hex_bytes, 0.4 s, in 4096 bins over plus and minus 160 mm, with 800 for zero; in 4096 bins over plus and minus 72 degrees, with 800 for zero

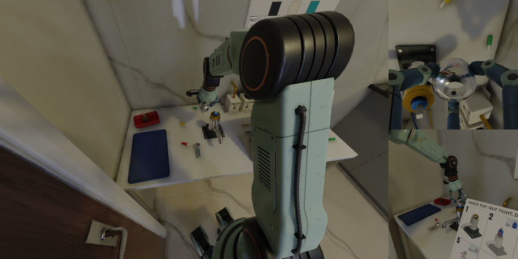R 54 467 592, -8 95 31, 32 -27 91, 49, tips 0 -31 145, 29 17 146, -29 17 146. Base. Camera 632, 0 74 67, 100 0 0

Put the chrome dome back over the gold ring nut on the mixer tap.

57A77059B989740735C1B800800800800800800800800800800800800
